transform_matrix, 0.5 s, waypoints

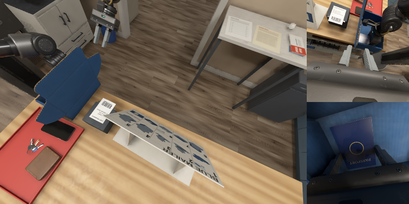R 524 42 17, 0 0 -100, 0 -100 0, 87. L 637 207 241, -6 -71 -70, -100 0 9, 33. Base. Camera 1047 -154 677, -13 41 -90, 90 42 7
right matrix: 1.000 0.000 0.003 0.524 0.000 -1.000 -0.003 0.042 0.003 0.003 -1.000 0.017; gripper: 0.087
left matrix: 0.065 -0.996 -0.059 0.637 -0.707 -0.004 -0.707 0.207 0.704 0.087 -0.705 0.241; gripper: 0.033
base: 0.000 0.000 0.000

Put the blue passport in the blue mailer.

right matrix: 1.000 0.000 0.002 0.524 0.000 -1.000 -0.003 0.042 0.002 0.003 -1.000 0.017; gripper: 0.102
left matrix: 0.067 -0.996 -0.057 0.637 -0.707 -0.007 -0.707 0.206 0.704 0.088 -0.705 0.241
base: 0.000 0.000 0.001
